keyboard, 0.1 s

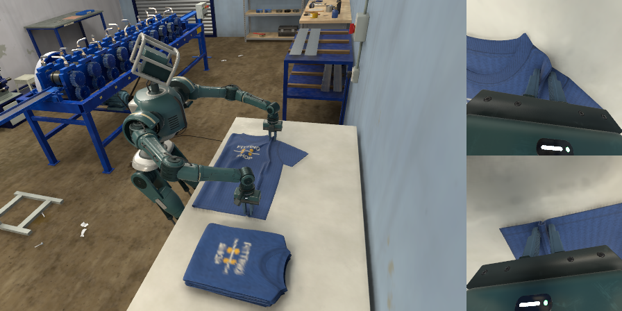R -1 1002 964, 0 100 1, -96 0 28, 19. L 171 1003 1557, -1 100 1, 96 1 -28, 18. Base. Camera 1817, -4 58 81, 100 7 0

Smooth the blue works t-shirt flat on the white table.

R> x1 L> x1
